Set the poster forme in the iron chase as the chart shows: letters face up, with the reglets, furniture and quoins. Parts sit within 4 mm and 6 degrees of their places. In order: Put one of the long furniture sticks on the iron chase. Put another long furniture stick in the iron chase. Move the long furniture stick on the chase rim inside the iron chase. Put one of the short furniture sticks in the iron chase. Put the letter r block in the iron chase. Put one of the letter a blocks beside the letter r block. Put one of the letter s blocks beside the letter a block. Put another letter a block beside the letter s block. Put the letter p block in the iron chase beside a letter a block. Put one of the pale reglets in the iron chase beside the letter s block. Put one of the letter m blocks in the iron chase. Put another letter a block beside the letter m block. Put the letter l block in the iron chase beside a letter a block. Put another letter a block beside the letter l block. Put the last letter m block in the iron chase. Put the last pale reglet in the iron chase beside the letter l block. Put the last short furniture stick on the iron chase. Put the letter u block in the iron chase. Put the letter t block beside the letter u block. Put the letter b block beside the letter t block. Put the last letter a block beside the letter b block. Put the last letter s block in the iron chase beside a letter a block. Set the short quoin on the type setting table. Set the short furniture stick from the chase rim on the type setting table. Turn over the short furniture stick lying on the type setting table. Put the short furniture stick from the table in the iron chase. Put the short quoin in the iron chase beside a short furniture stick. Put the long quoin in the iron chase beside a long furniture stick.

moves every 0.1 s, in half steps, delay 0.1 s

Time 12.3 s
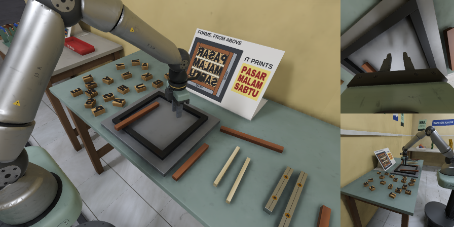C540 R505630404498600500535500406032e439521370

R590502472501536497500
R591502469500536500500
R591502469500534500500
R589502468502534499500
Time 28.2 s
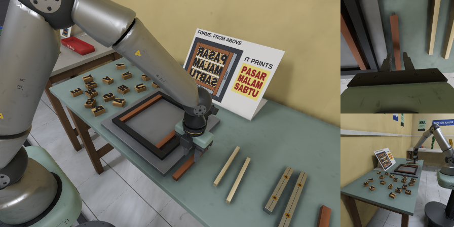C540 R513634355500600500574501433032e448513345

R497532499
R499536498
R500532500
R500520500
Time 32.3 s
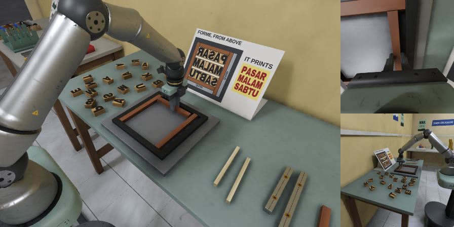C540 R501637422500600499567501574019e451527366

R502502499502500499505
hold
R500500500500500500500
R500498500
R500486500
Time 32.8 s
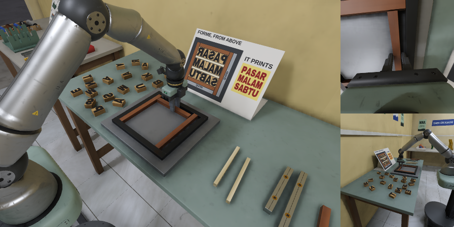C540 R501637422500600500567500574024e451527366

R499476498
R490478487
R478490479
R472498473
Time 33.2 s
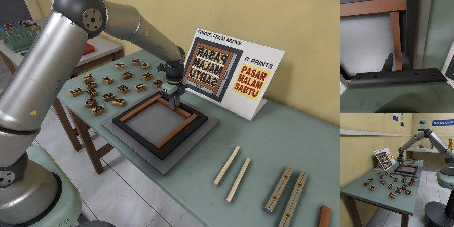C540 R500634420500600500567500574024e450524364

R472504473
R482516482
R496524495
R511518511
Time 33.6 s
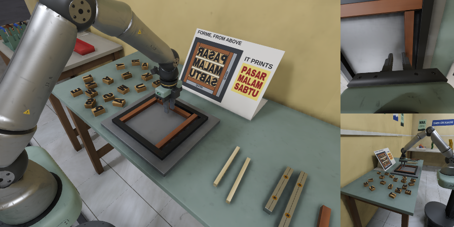C540 R495635415500600500567500574024e447520361

R522504521
R519502520
R512500513
hold
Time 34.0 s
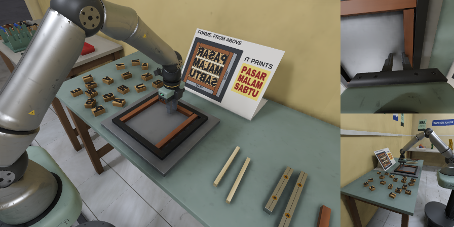C540 R498637418500600500567500574024e450524364

hold
R498498501
R494490496
R494460496
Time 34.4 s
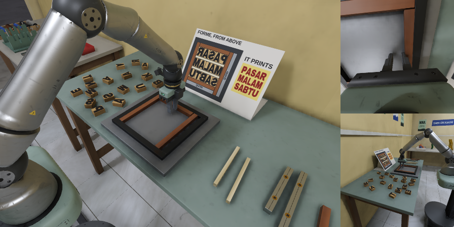C540 R498637419499600500567501574024e450524364

R499434498
R500450500
R500484500
hold
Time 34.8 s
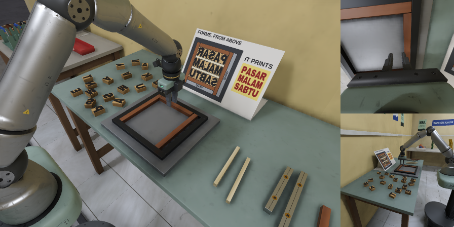C540 R497627418500600500567500574024e446520361

hold
hold
B500507500
B500518500
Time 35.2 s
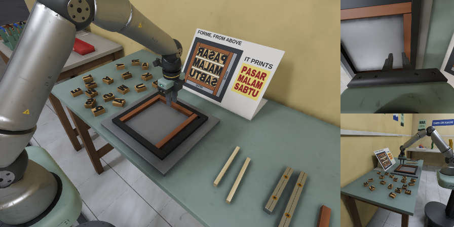C540 R497627418500600500567500574024e447520361

B500531500
B500541500
B500550500
B499557500
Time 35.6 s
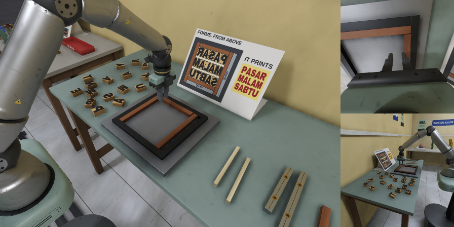C540 R486627428500600500567500574024e437520369

B499561500
B500561500
B500559500
B500555500
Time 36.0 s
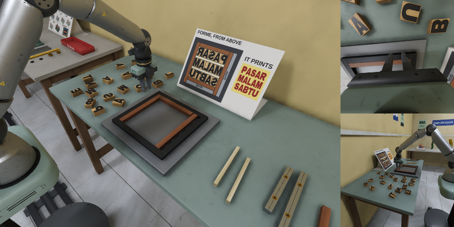C540 R466627447500600500567500574024e417520387

B500549500
B500540500
B500529500
B500517500
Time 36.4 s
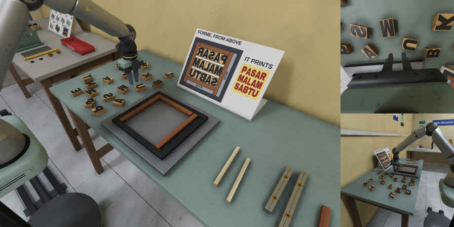C540 R451627461500600500567500574024e401520402

hold
hold
R499496518503504501538 B500500500
R494492539507508501500
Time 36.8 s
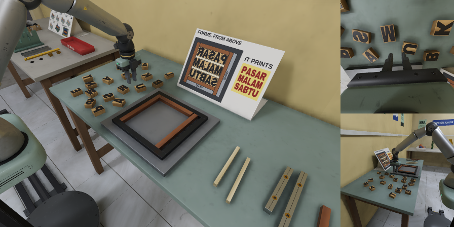C540 R449627462500600500568500574027e398520405

R491494562510512503500
R492498577512516504500
R490498593515520505500
R489496600517522504500
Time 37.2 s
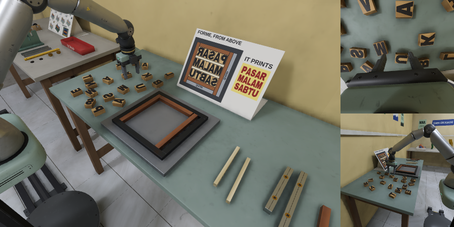C540 R447626478498600508575496566062e398523409

R491498601518520506500
R492500603516520507500
R492500603516522507500
R489500604516522508500
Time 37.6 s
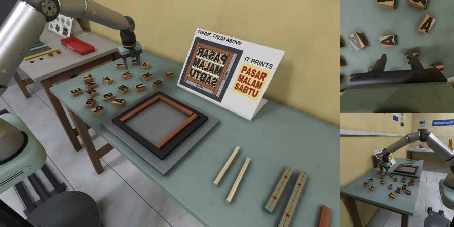C540 R444625501495598521585493552062e400531418

R490500601517520510500
R490502601516520508500
R490504601516520508500
R491506599517520510500
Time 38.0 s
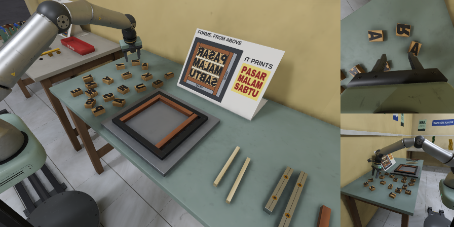C540 R442625524493594533593494537062e401544428

R492512592515518511500
R492518581513516510500
R497526555511514506500
R498528531509510505500
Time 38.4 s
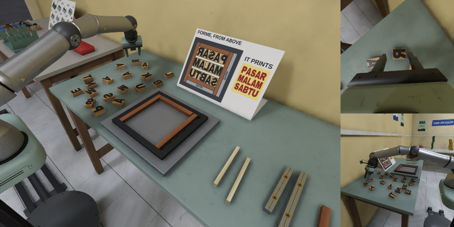C540 R440629542490590543597499524062e400562438

R501516513
hold
hold
hold
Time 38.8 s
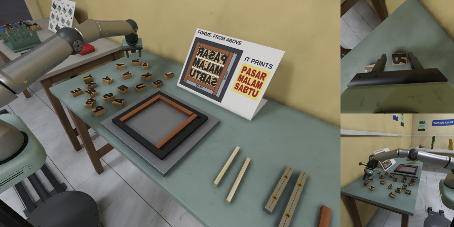C540 R439632545490588546598500520062e400568440

R505516496
R508530494
R507532495
R503524497
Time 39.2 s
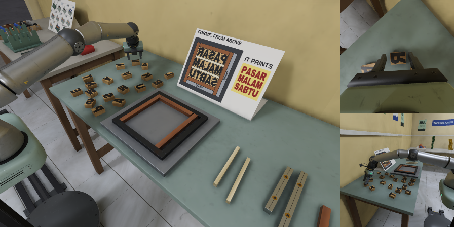C540 R441636544490588546598500520062e401569440

R499512498
R500506500500500500476
hold
hold
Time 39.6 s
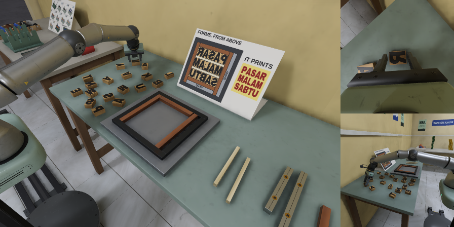C540 R441639544490588546598500521049e402570440

hold
R500496500
R500480500
R501460497498502501500
R505446485495512504500
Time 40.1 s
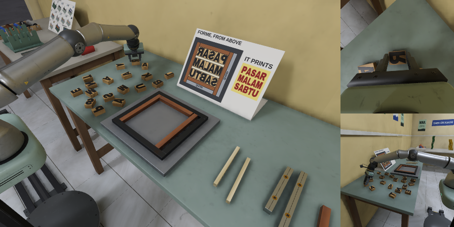C540 R441637544490588546598500520049e402569440

R512446467490526508500
R523454434483544511500
R533470407477556514500
R538482392477562512500
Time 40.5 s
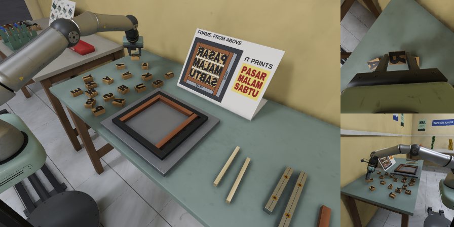C540 R444626536494591541600506500049e400556436

R540494386476564510500
R539500389477566507500
R538504392480566504500
R539506393481566501500
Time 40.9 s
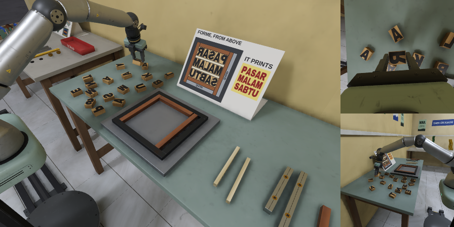C540 R453623511504597525587510451049e397540429

R542504392483568501500e474472494
R540502391486568497500
R535496391486568493500
R537498390487568490500
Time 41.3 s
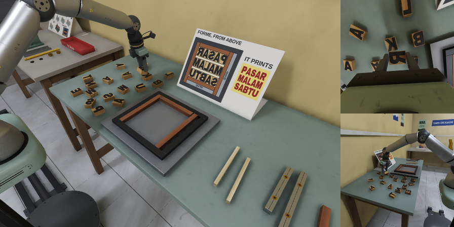C540 R462624487513599509550502413049e391532426

R540502391490566487500
R541502390491566484500
R541498390492566481500
R542498392494566479500
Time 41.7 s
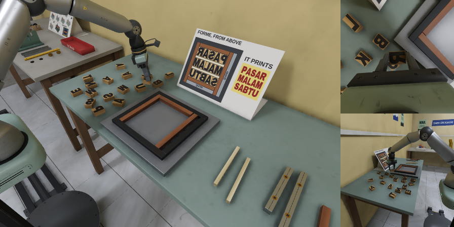C540 R470624463523597493500492400049e387529425

R537498394497564477500
R533500402499558477500
R529502412497550477500
R524512436497538482500
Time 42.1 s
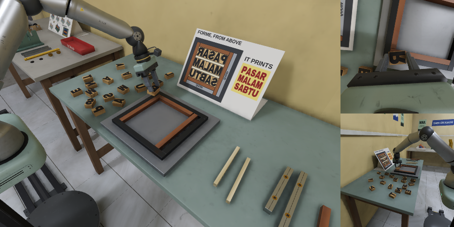C540 R479623439531592477451495413049e384529427

R516518461498526486500
R509512479501514491500
R502504495
hold
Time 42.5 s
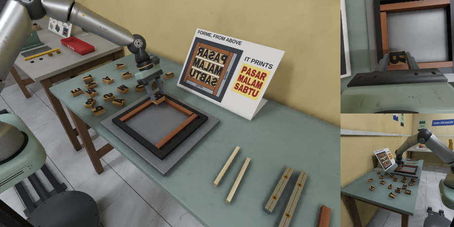C540 R483626429535588470433501426049e384533431

hold
hold
R499514503498500501500
R500528504
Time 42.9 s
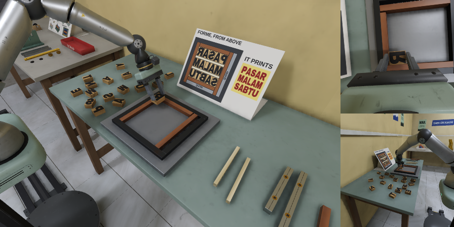C540 R483626429536588470433501425049e384533431

R499532507
R496528506
R496518506
R497506503500500500515
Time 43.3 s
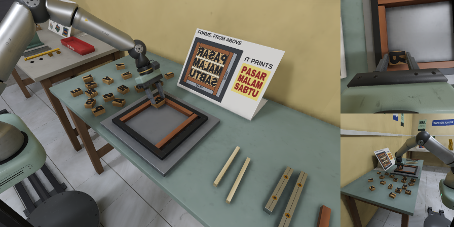C540 R483633430535588469433500426049e385537433

R499500503501500502504
R500496500
R500478500
R497464503
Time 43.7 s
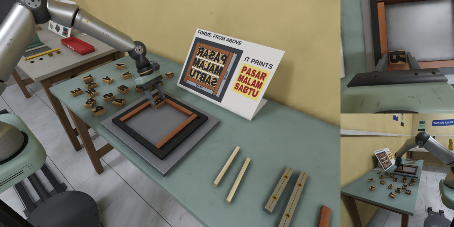C540 R482633431535589469433500426053e385537434

R485470526504504500500
R469486551507506501500
R454496573510508504500
R447502587513512505509
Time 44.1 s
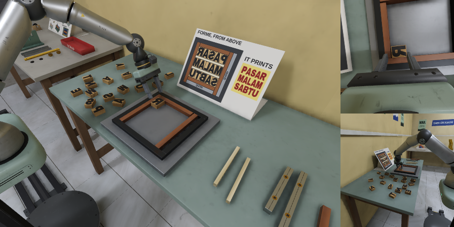C540 R479627436533590471431502427053e381534433

R444502590511512506500
R441502593511512506500
R443498593513512505500
R444498590512510508500
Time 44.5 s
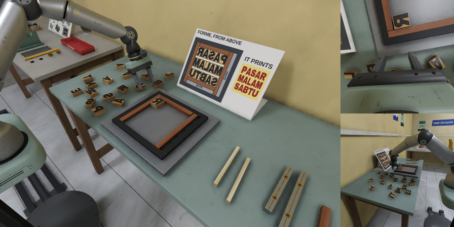C540 R466628456527593476425505434062e375535437

R442504591512510508500e480520519
R444508590511512506500
R442504591511512506500
R442500591512512508500
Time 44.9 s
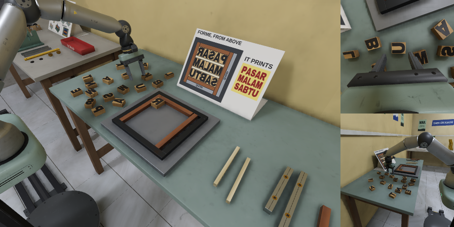C540 R453628477520596483419507442062e370539441

R440500596512512508500
R442502597510512509500
R444500594510512509500
R443500593512512508500
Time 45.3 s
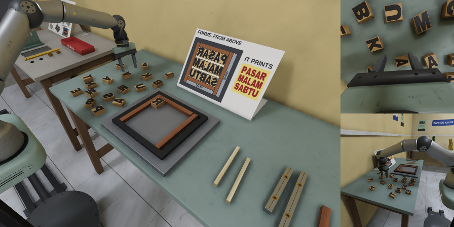C540 R439628498513599489413506450062e369545445

R440500591510512509500
R439504590510512509500
R445510581509512507500
R453512569507510508500
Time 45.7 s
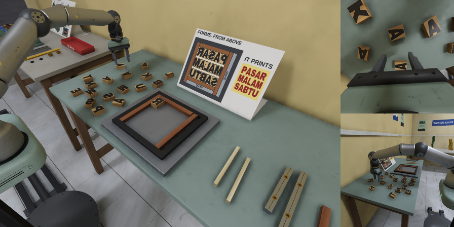C540 R426628518506600496409503459062e370555449

R467520552507508508500
R483526533506506504500
R493516516
R498506505
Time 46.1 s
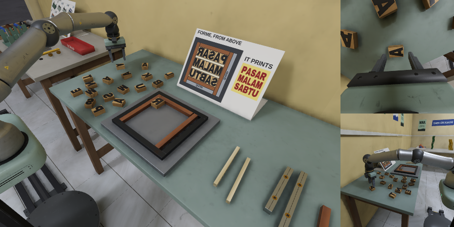C540 R418632530501600500406501466062e373565452

hold
hold
R506514498
R510528494
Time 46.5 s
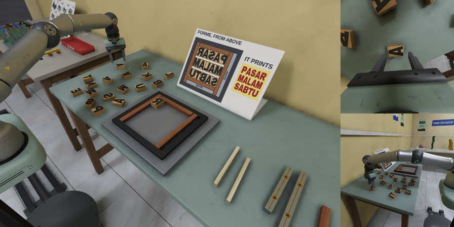C540 R418633531501600501406501466062e373566452

R507530495499502503500
R502522499
R500514500500500500500
hold
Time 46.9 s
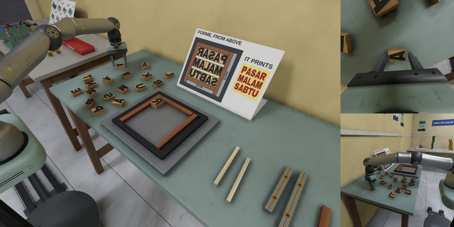C540 R419639530500600500406500466062e374569452

hold
hold
R500500500500500500476
hold
hold
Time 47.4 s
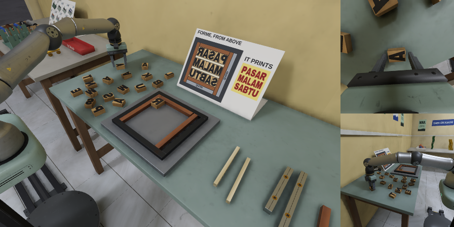C540 R419640530500600500406500466056e374568452

hold
R500490500
R500472500
R504456494500498500500
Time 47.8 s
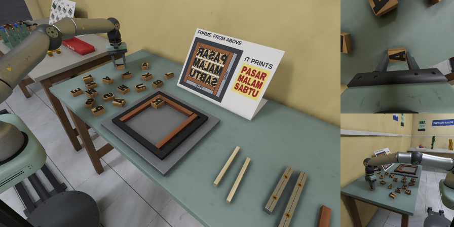C540 R419639530500600500406500466049e374568452

R509448485500496500500
R522450465500494500500
R539460441499492498500e484432481
R551474423500490500500e486434477
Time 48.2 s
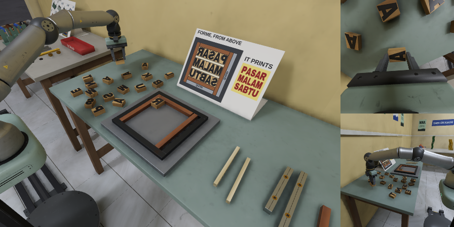C540 R421628526500600501407500464049e373559450

R555488417500490500500e498440473
R558496414500490500500
R555498413497490499500
R554498415497490499500
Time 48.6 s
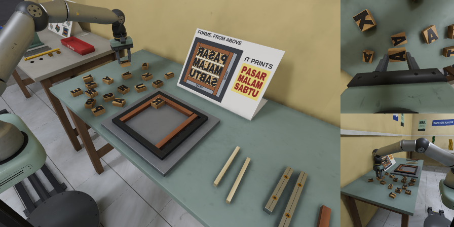C540 R434625508500600501410501456049e373545444

R553498418500490500500
R555498419500488500500
R555498419500488500500
R554498420500490500500
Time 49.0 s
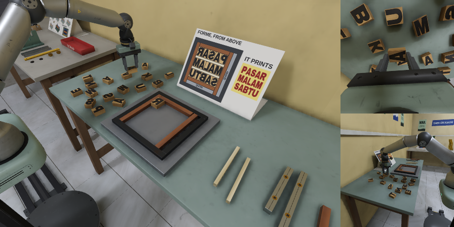C540 R446624489501600501414501449049e377537437

R555500419500490500500
R555502419498490501500
R555504419498490501500
R553502418499490498500
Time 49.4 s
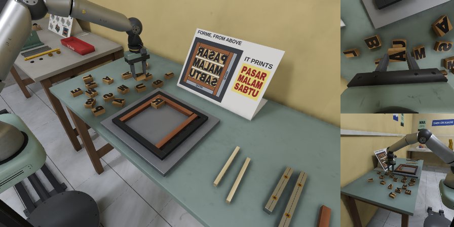C540 R458625471500600501419500442049e385533430

R552500416499490498500e528490473
R550500417500490500500e532496474
R553502418500490500500e537496470
R553500418500490500500e539498469
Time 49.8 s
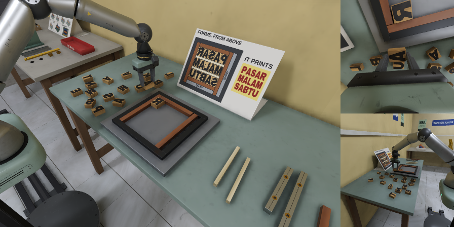C540 R470625453500600501424501435049e392531424

R552498420500488500500
R551500423500490500500
R548504428500492500500
R541508442500492500500
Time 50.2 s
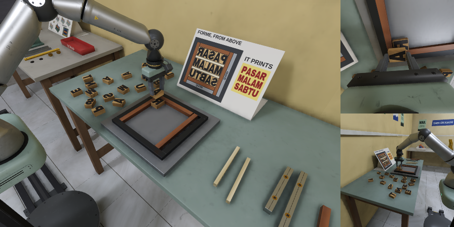C540 R482625435500600501429501429049e401531417

R529514460499494498500
R514514477
R504506490
hold
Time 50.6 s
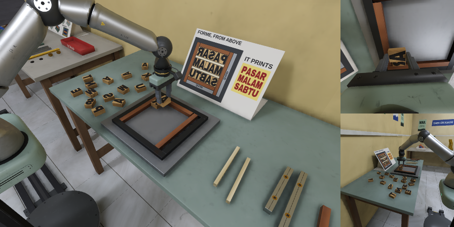C540 R489627425501600501432501426049e407533413

hold
hold
R499514498501500502500
R500526494
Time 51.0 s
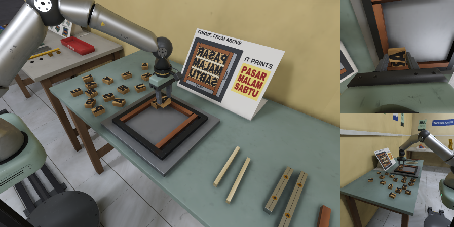C540 R489628425501600501432501426049e407533413

R498532496
R496528500
R496518502
R499506503500500500514
